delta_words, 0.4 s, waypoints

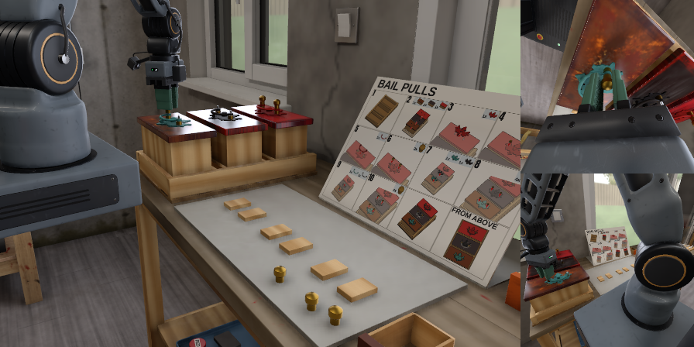R -229 186 1094, 0 100 0, 31 0 95, 17. Base. Camera 376, 0 32 95, 100 0 0

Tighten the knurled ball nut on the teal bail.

R right 0 cw 42 open 10 B500500500
